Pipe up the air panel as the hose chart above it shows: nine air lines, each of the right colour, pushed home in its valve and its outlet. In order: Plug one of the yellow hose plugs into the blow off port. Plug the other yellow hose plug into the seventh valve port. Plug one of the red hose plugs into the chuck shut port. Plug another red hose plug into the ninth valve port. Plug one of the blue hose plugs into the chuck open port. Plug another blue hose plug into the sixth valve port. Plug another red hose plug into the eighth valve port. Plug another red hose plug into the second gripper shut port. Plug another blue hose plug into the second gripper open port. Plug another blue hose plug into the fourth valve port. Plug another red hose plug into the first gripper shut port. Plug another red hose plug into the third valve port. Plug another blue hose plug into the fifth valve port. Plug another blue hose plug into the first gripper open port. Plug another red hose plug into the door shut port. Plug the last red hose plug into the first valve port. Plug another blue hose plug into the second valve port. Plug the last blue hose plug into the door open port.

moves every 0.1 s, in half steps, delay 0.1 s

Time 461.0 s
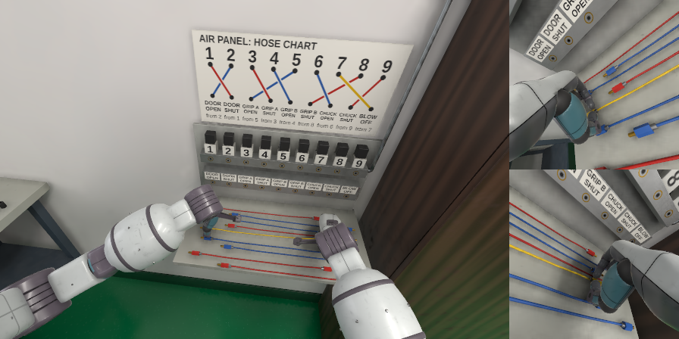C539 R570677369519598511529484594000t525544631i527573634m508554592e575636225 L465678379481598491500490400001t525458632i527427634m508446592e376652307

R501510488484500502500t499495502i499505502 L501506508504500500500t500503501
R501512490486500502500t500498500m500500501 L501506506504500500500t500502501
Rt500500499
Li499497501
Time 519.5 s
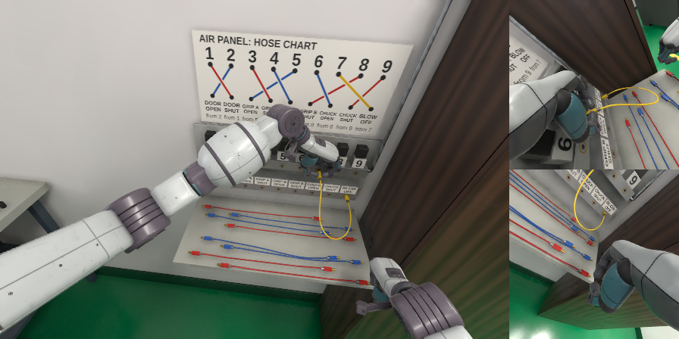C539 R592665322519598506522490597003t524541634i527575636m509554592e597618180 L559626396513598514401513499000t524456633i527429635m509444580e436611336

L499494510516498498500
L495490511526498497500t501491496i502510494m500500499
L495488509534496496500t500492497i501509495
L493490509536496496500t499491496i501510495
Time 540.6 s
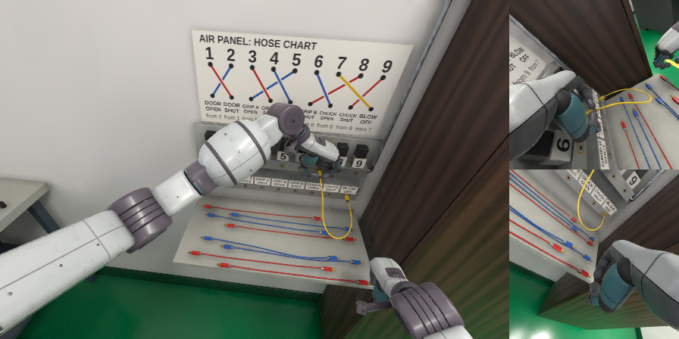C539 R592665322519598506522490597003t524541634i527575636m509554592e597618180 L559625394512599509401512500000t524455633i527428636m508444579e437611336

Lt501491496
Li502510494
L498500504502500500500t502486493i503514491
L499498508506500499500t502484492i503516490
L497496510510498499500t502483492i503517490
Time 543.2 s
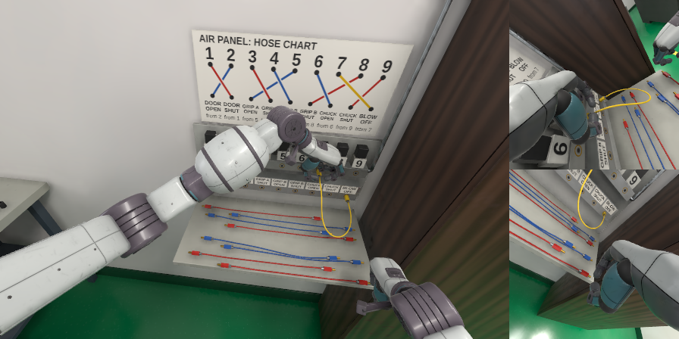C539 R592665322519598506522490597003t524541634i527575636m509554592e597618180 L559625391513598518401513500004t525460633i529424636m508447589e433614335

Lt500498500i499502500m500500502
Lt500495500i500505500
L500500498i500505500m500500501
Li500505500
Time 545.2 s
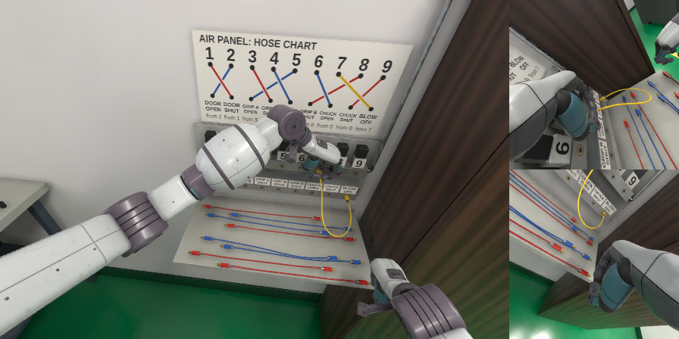C539 R592665321519598507523489597003t524541634i527575636m509554592e597618180 L559624393513598517401513500000t526452633i529435636m508446585e435613335

Lm500500496
Lm500499497
hold
Rt500498500i500501500 L497506526500498500500t499491496m500499499
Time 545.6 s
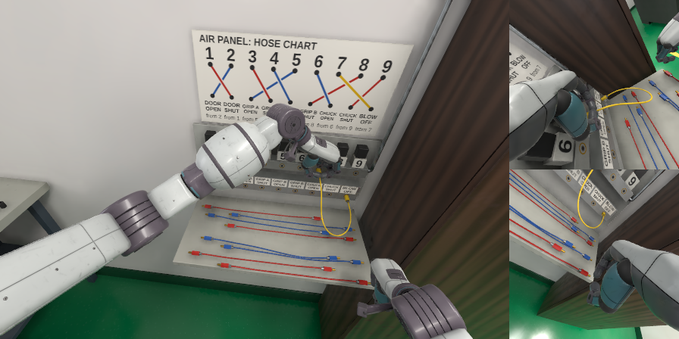C539 R591665321519598507522489597003t524541634i527575636m509554592e597618180 L559624394513598518401513500000t527452633i529436635m508446579e435612336

Rt500495499i499505499 Lt498496497i499502497m500500503
Rt500494499 L497506525t498506500i498491499m500500507
Rt500495500 L498504520t498512502i497484500m500500507
Ri500502500 L498500514t497514503i497483501m500500508
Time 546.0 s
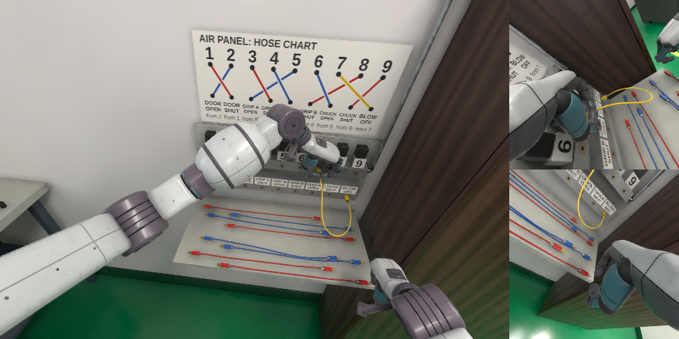C539 R592665322519598506522489597010t524537633i526580635m509554592e597618180 L559625394513598518401513500000t527453632i528434633m508445584e435613336

L499496508t498510501i497482504m500500507
L499498494t499503499i498493501m500500506
R500506502 L500492484i500500501
R500508504 L500482482i500503500
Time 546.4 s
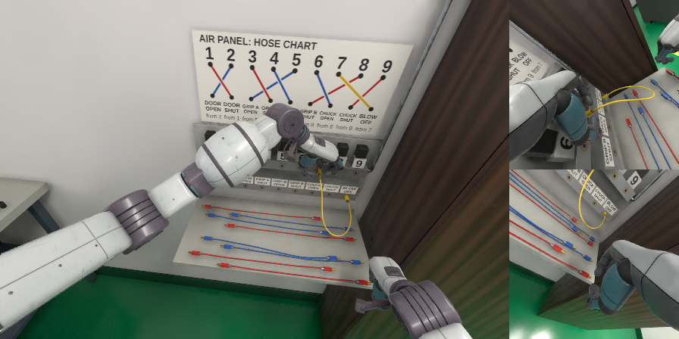C539 R591666323519598506522490597013t524535633i526581635m509554592e597618181 L558624395513598517401513499014t524465634i525416635m508445592e434612336

R501516512 L500472480
R500520516 L496470478
R500520518 L488468461
R502514514 L476472442
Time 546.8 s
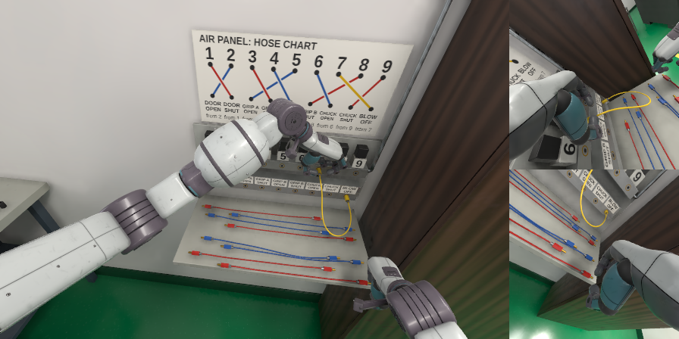C539 R592669325519598506522490597013t524535633i526581635m509554592e596620182 L558619390513598518401513499012t524465633i526419635m508445593e434612336

R501508508 L456482426e448530500
L439490420e432538499
L427502425498496500500
L424514432498490500500
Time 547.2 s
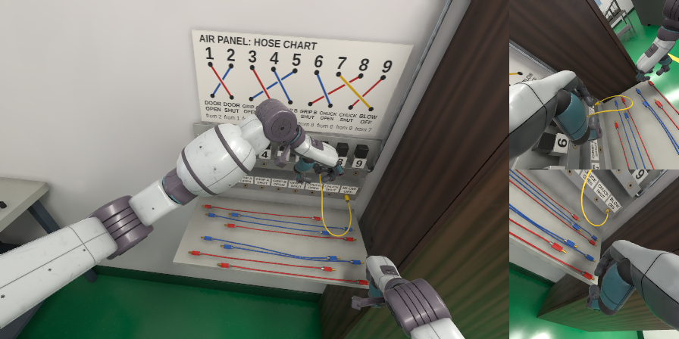C539 R592670326519598506522490597013t524535633i526581635m509554592e595621184 L548615375513597519401513499012t524465633i526419635m508445593e424618336

L430524445498480500500
R500500500 L439534454498470502500
L444544462496464502500
L446546466496460500500
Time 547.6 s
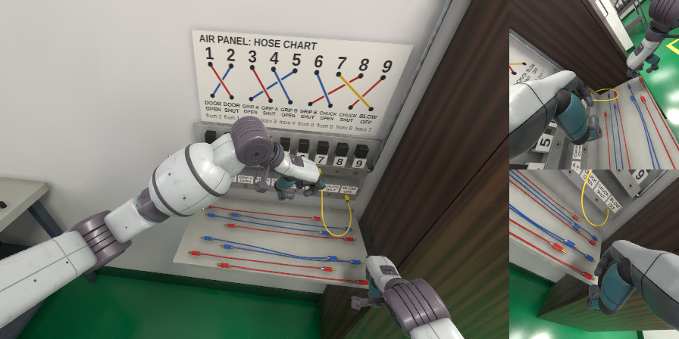C539 R592670326519598506522490597013t524535633i526581635m509554592e596621184 L534620365510597520402514483012t524465633i526419635m508445593e409628333

L446548468498460500500
L446546468500460502500
L446546468498460502500
L446546468498458502500
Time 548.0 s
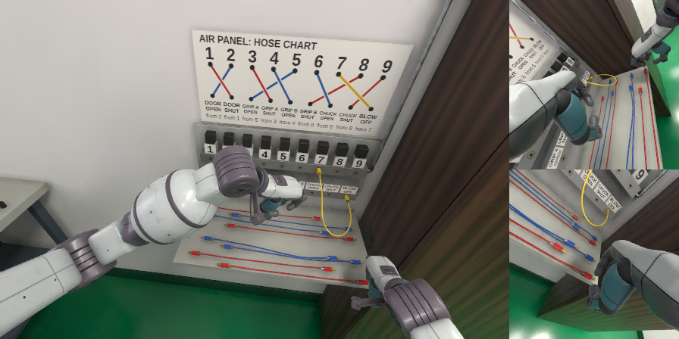C539 R592670326519598506522490597013t524535633i526581635m509554592e596621184 L522630358504598521411513456012t524465633i526419635m508445593e400637326

L446548468500458502500
L446548468500458502500
L446546468498460502500
L448546467498460502500
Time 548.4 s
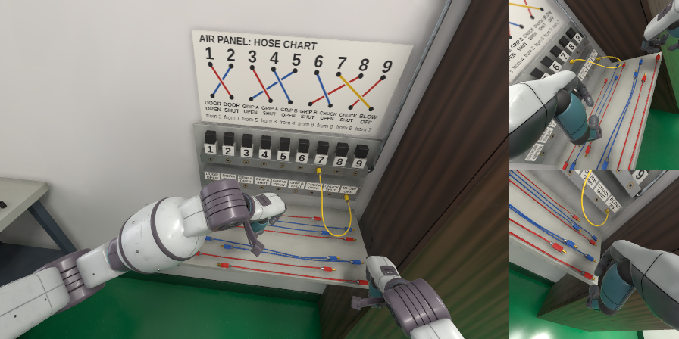C539 R592670326519598506522490597013t524535633i526581635m509554592e596621184 L511639352499598520428513432012t524465633i526419635m508445593e394646318

L448546469500458504500
L446548470500458504500
L446546468500458502500
L446548468498460502500
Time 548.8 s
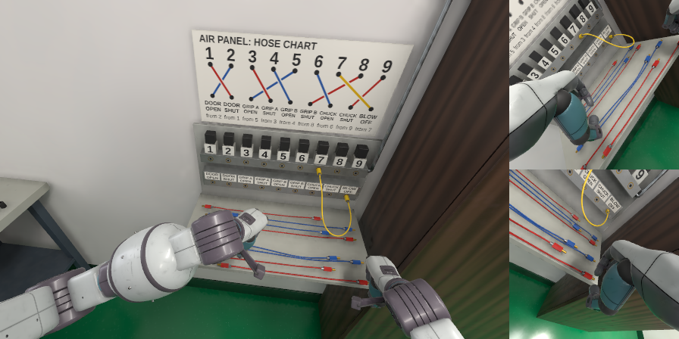C539 R592670326519598506522490597013t524535633i526581635m509554592e596621184 L500649345493598518451512414012t524465633i526419635m508445593e391654309

L446548470498460504500
L446548470498458504500e490524461
L446548470500458502500e489524459
L451546473500460502500e502542429
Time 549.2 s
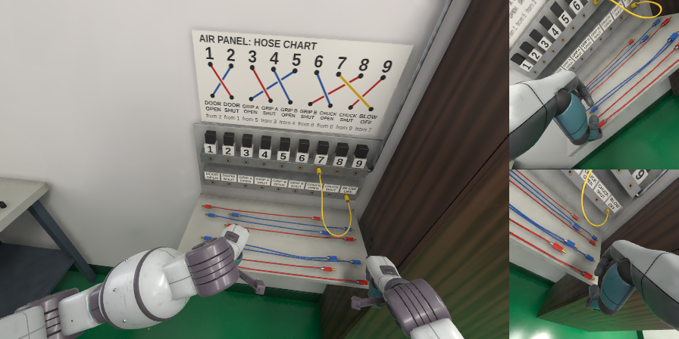C539 R592670326519598506522490597013t524535633i526581635m509554592e595621184 L488658339488598514478511403012t524465633i526419635m508445593e387660300

L458550486498468504500e506544427
L470548499498476504500
L483542512500486504500
L494532517500494502500
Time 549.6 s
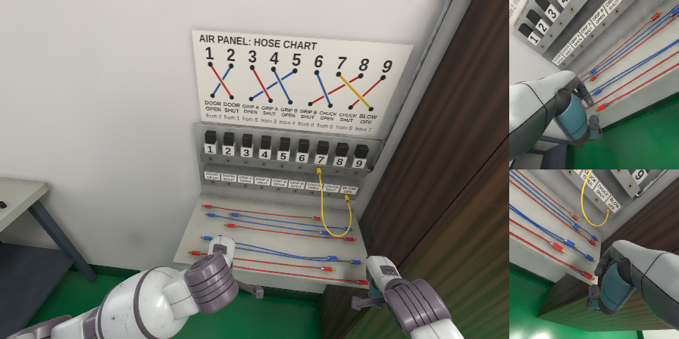C539 R592670326519598506522489597013t524535633i526581635m509554592e595621184 L480667336485598510498510401012t524465633i526419635m508445593e386667288

L500516514
hold
hold
hold
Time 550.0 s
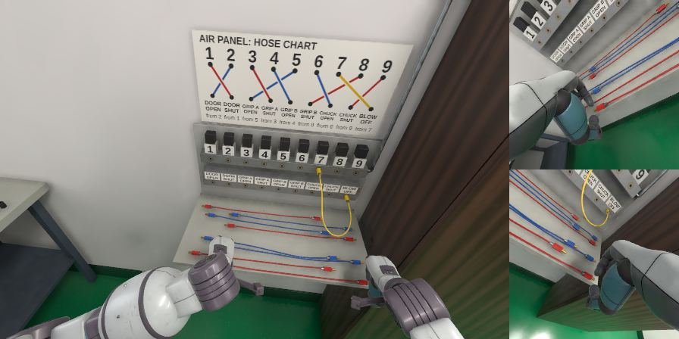C539 R592670326519598506522490597013t524535633i526581635m509554592e595621184 L480670339484598510500510401012t524465633i526419635m508445593e386668287

L505506508i500502500
L512510517498500500500t500497500i500505500
L519516526496500500500
L523520528496500500500t500496500i500503500
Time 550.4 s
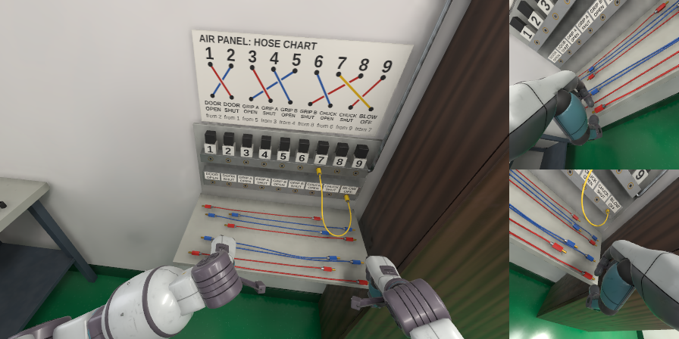C539 R592670326519598506522490597013t524535633i526581635m509554592e595621184 L482672341484598509500509400010t524463633i526422636m508445593e387668287

L519526522496500500500t500501499i500501499
L511526511t501499498i501503498m500500498
L502520504t501500500i500500499m500500501
L500514500t501500500i500501500m500500501
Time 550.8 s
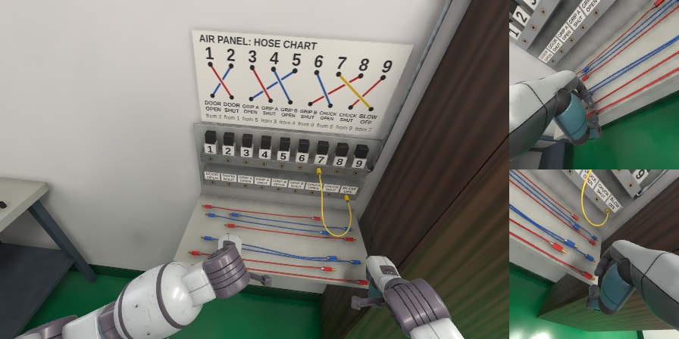C539 R592670326519598506522490597013t524535633i526581635m509554592e595621184 L485677344483598507500507400007t524462632i527425634m508445592e390668287

L500506500t500497499i500503499m500500499
Lt500500501i500499501m500500501
Lt500499501m500500501
Lm500500501
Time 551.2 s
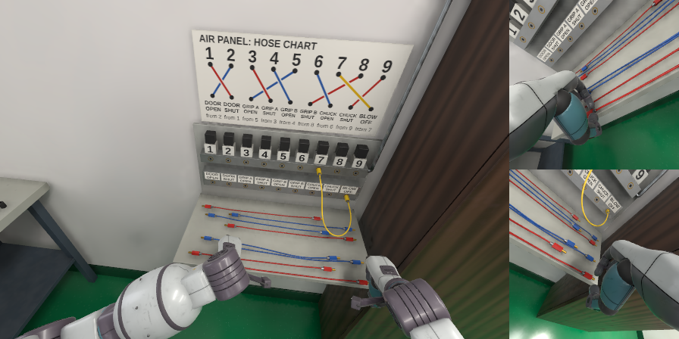C539 R592670326519598506522490597013t524535633i526581635m509554592e595621184 L485678344484598507500507400005t525461633i527425634m509446592e390668286

Lt500498500i500501500
Lt499495500i500505500
L500502500t499495500
Lt500496500i501505500
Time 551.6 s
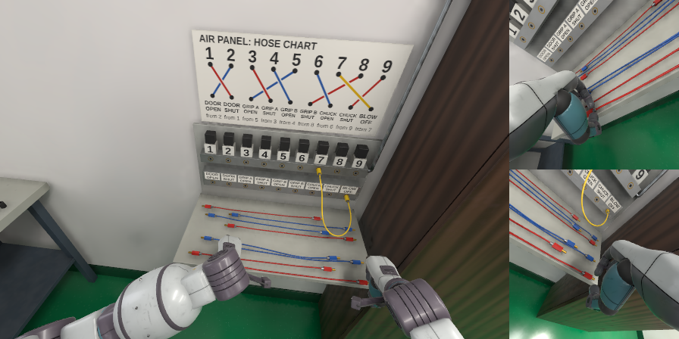C539 R592670326519598506522490597013t524535633i526581635m509554592e595621184 L485678344484598507500507400002t524458633i527426635m509445593e389668286

Lt500500499i500501499
Lt501498498i501502498m500500498
Lm500500496
Lt501496499i501503499
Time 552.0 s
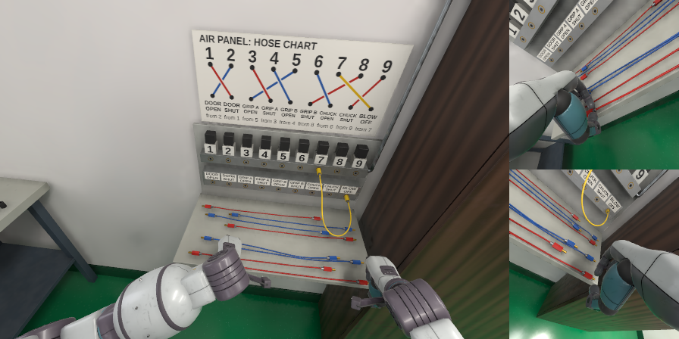C539 R592670326519598506522490597013t524535633i526581635m509554592e595621184 L485678344484598507500507400001t524458633i527427635m509445592e389668286

Lm500500496
hold
L500498500i500503499m500500498
L500492502
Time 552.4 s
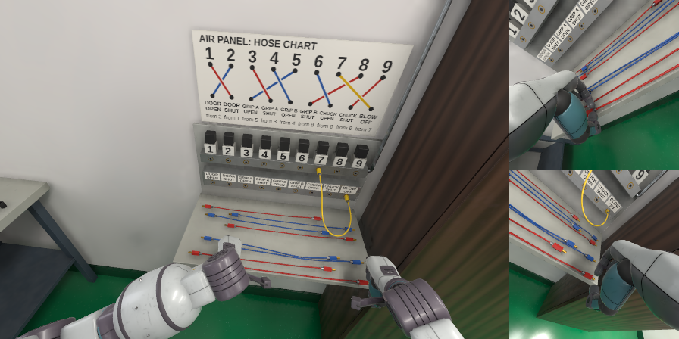C539 R592670326519598506522490597013t524535633i526581635m509554592e595621184 L485678344484598507500507400000t524457633i528427635m509445587e389668286

L502486502e501494512
L502478500i500504499m500500499
L500472500t500497499m500500498
L500480500t501496498i501505498
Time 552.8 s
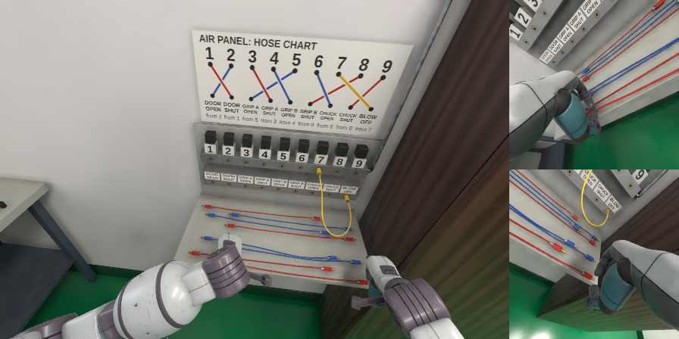C539 R592670326519598506522490597013t524535633i526581635m509554592e595621184 L485675344484598507499507400000t525456633i527428635m509445586e390667288

Lt500495498i501505498m500500497
Lm500500496
Lt500497498i500504498
L498500500m500499497
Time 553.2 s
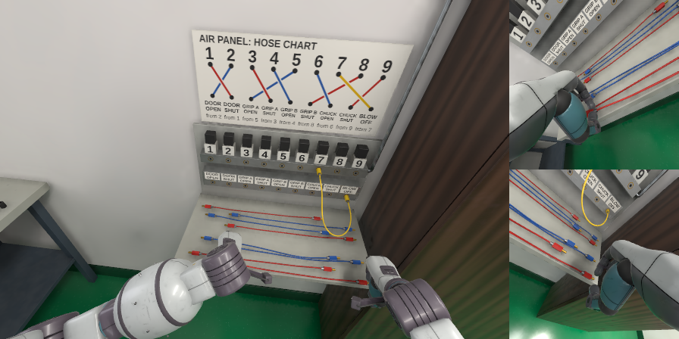C539 R592670326519598506522490597013t524535633i526581635m509554592e595621184 L485673344484598507500507400000t524456633i527428636m509445582e391667289

R494500503 L494500501i501504498m500499498
R488500503 L488500501t501496499m500499498
R481500506 L480500502
R477500507 L476500503
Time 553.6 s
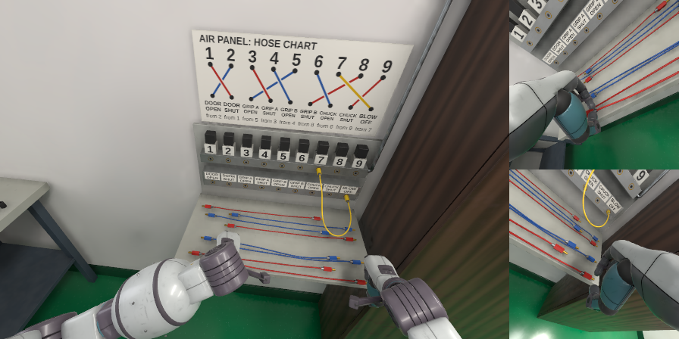C539 R590670327519598506522490597013t524535633i526581635m509554592e595621185 L483673345484598507500507400000t524456633i527429635m509444580e390667289

R476500505500498500500 L478500502
R480500504 L484500502
L492500501
hold
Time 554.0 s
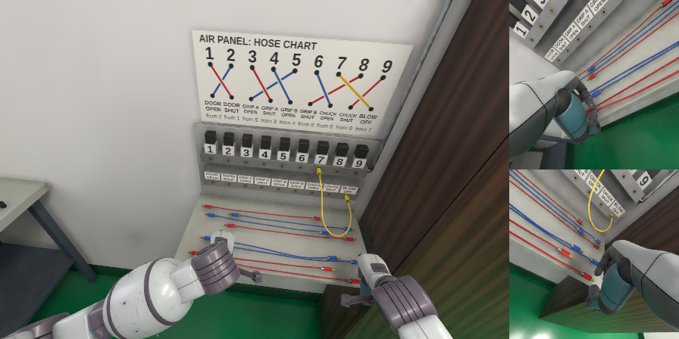C539 R586670328519598506522489597013t524535633i526581635m509554592e594623186 L479673345484598507500507400000t524456633i527429636m509444579e386667288

L500500500
hold
R498500500t500502500i500498500
R495504507498500500500t500505500i500495500
R490510515t500502499i500498499
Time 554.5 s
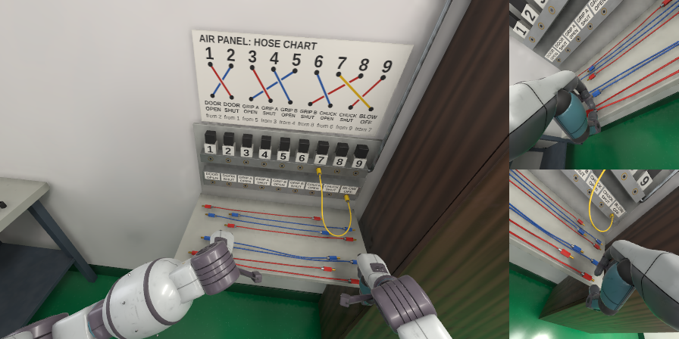C539 R586670328519598506522490597012t524535633i526581635m509554592e594623186 L479673345484598507500507400000t524456633i527429636m509444579e385667288

R487516526496502500500t500499500i500499500
R485522530496504498500t500502500i500499500
R486524524496502498500t500501500i500497500
R491526511t500500501i500499500e496506517
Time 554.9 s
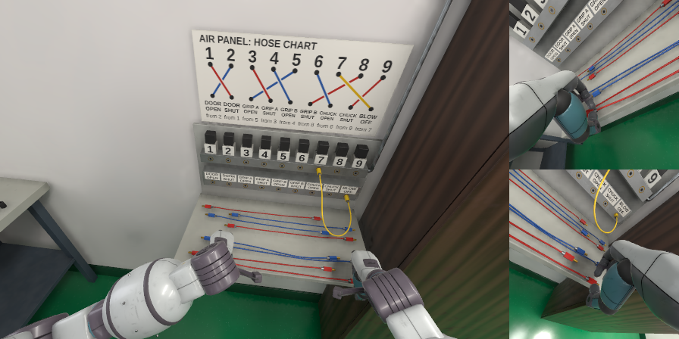C539 R584673332519598504523492597009t524537633i526578635m509554592e592626192 L479673345484598507500507400000t524456633i527429636m509444579e385667288

R498520502t500499500e498502504
R502514500t500503499i500497499m500500499
Rt500501500i500500501m500500501
Rt500502499i500498499m499500500
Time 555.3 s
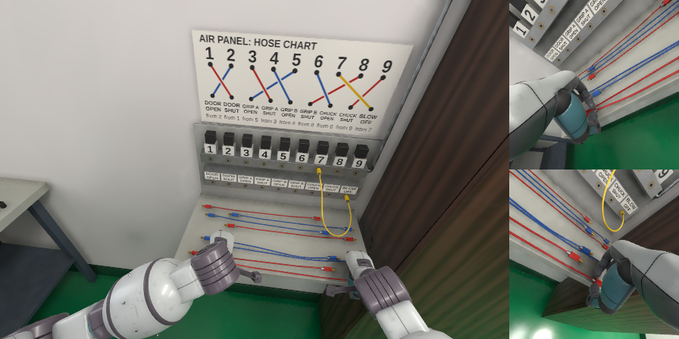C539 R583677334519598503523493597007t524538633i526576635m509554592e591627194 L479673345484598507500507400000t524456633i527429636m509444579e386667288

R498502500t500500501i500502501m500500501
hold
hold
hold
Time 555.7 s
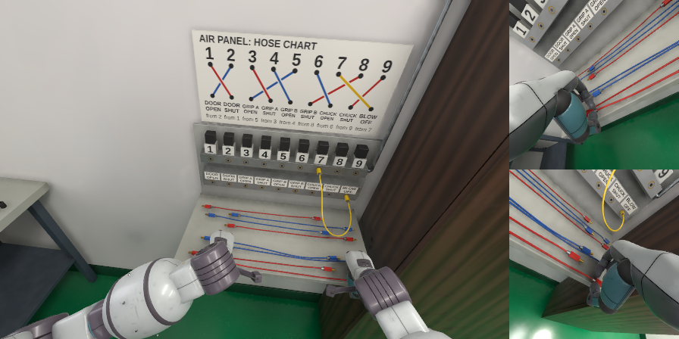C539 R583678334519598503523493597005t524540634i527576635m509554593e591627194 L479673345484598507500507400000t524456633i527429636m509444579e385667288

Rt500504500i500498501
R500504500t500506500i500496501
hold
Rt500499499i500498500
Rt500502498i500498499m500500499
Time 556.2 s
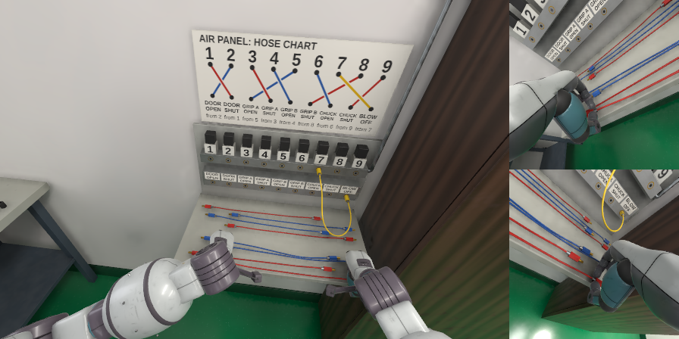C539 R583677334519598503523493597000t524543634i527574635m509554593e591627194 L479673345484598507500507400000t524456633i527429636m509444579e385667288

R500502500i501497498m500500497
R500496500t501504499m500499496
R500488500t501503499m500500496
R500478500m500500497
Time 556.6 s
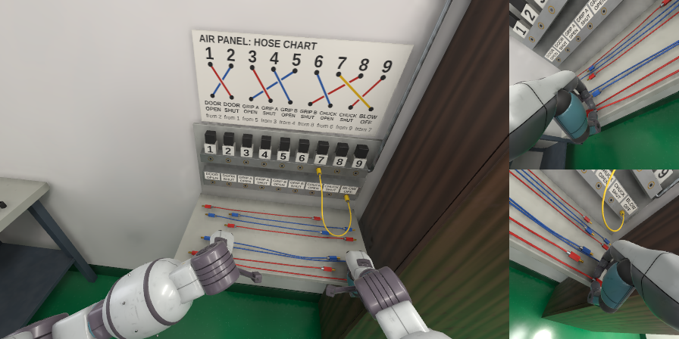C539 R583677334519598503523493597000t524544633i527573634m509554590e591627194 L479673345484598507500507400000t524456633i527429636m509444579e385667288

R500472500t500503499i500497499m500500497
R500480500m500500496
R502492500t500502499m500500496
Rt500503499m500500496
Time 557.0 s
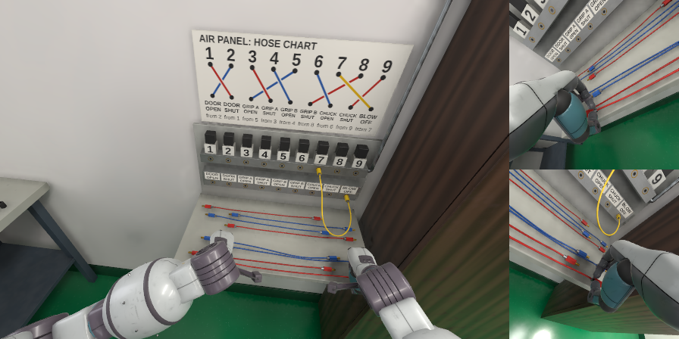C539 R582673334519598503523493597000t524544633i527573635m509554586e592626194 L479673345484598507500507400000t524456633i527429636m509444579e385667288

Rm500500496
Rm500501497
R500498500 L500498500t501497499m500500499
R498488500i501496499m500501498 L498488500
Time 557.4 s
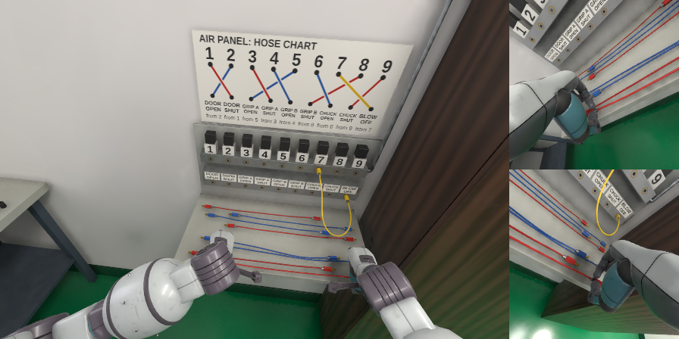C539 R583673334519598503523493597000t524544633i527573635m509555581e592626194 L479673345484598507500507400000t525456633i527429636m509444579e385667288

R498472500 L498474500
R496452498500494502500 L500454500500506500500
R494438497500486502500t501504498 L500440498500514500500e501484532
R491436495500476500500t501505498i501495498m500500499 L498436496500522502500e488478536
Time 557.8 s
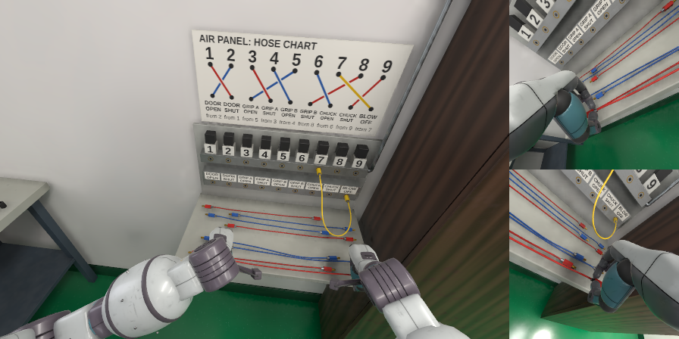C539 R582668334519598503522493597000t524544633i527572635m509556579e593624195 L479668345484598507498507400000t525456633i527429636m509444579e387666290

R487440493500468500500t501506498i501495497 L497442494500530502500t501496498i501505497e477478533
R487442495500464500500i501494497 L499444494500536500500
R487450495498462500500t501507497i501493496 L501452494500538498500
R492454503496462498500t501508496i501492495 L512458499503538492500t501494498i501506497
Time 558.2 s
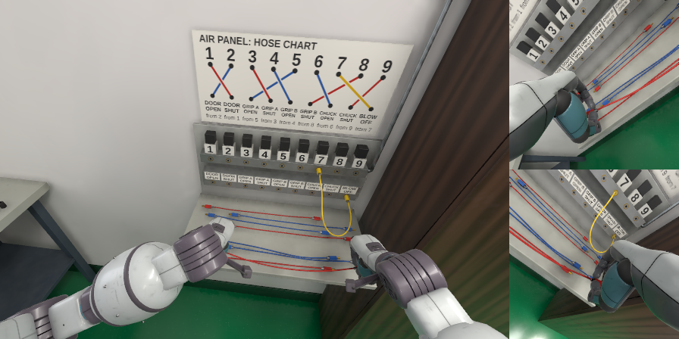C539 R580655333518598507501493600000t524545633i528572635m509556578e597616193 L479656344485598511478508403000t525456633i527429635m509444579e383661297

R497456512494464497500t501509496i501491495 L525468503505536487500t500493497i501507496
R500464522491466495500 L539484510508532481500t500492497i501508496
R505468528491468491500 L550494517512530477500i502509495
R507472529489468489500 L556500516513528474500t501491496
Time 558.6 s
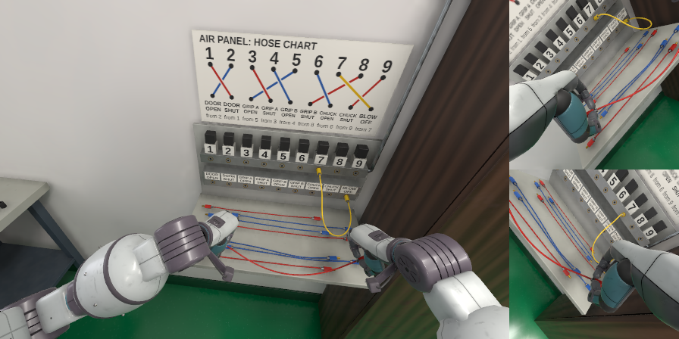C539 R579646335520598508476497597000t524545633i527572635m509556578e600610196 L484649345496598518455514412000t525456633i527429635m509444579e377659299

R507470529489468487500 L556498516513528472500
R507470529489470487500 L556500516513530472500
R505470530491470489500 L556500518513530472500e465494494
R507470529491470489500 L557500520513530472500
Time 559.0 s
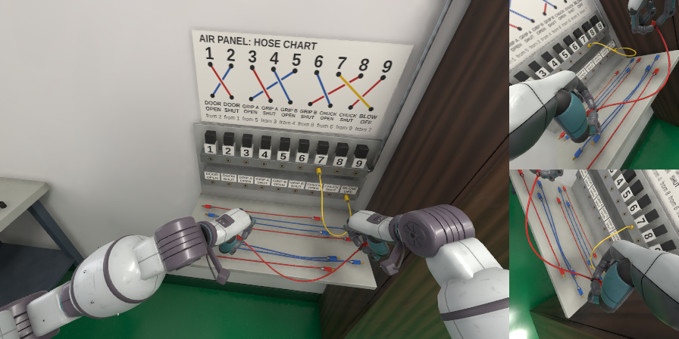C539 R581640341527596506455507589000t524545633i527572635m509556578e600605207 L497648348516595525442530424000t525455633i528429635m509444579e372659297

R507472529489470487500 L557500520513528470500
R507472529489470487500 L557502520513528470500
R505472530489470487500e494466555 L556502518513530470500
R507470529489470487500 L557500520513530472500
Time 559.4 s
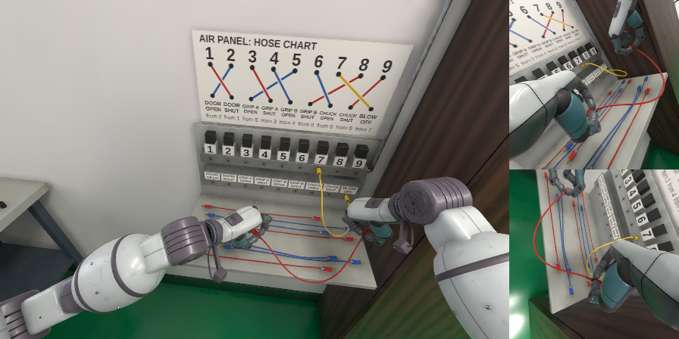C539 R582634347534594506437518576000t524545633i527572635m509556578e599600218 L509647352538588528435547440000t525455633i528429635m509444579e368658297

R507470529491470487500 L557502520513530472500
R507472529491470487500 L558504520513530472500
R507472529489470487500 L558502520513530472500
R507470529489470487500 L557502522513530472500
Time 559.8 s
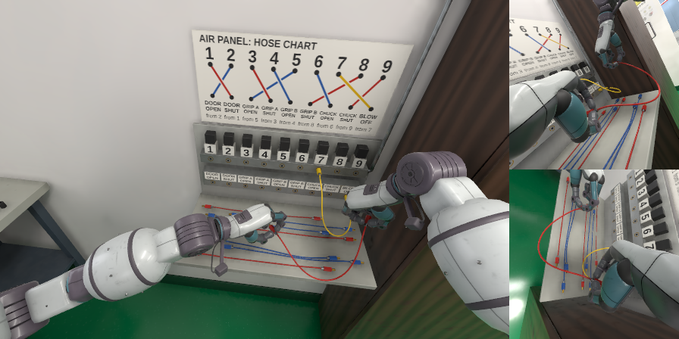C539 R584628352541591507425529559000t524545633i527572635m509556578e597593229 L522647356559577526435564459000t525455633i528429635m509444578e367654302

R507470529489470487500 L557502524513530470500
R507472527489470487500 L557502524513530472500
R507472529491470487500 L557502526511528473500
R507476529491474489500 L552502537510526477500e540406592
